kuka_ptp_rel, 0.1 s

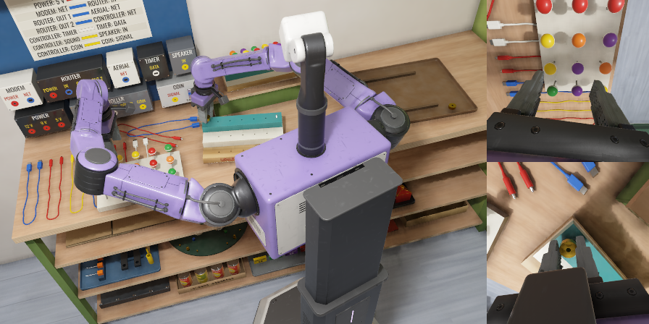R joints 109 -9 57 52 -32 -81 42, 597 74 107, 12 7 -99, 52 -85 0, 24. L joints 128 54 47 79 82 101 -131, 561 400 170, 0 0 -100, -90 44 0, 66. Torso joints 706. Base. Camera -591 426 1159, 64 -25 -73, -46 -89 -9

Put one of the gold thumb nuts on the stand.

R: PTP_REL {A1 -0.23, A2 -0.09, A3 -0.13, A4 -0.20, A5 -0.08, A6 0.16, A7 -0.15}
R: GRIP(14.5)
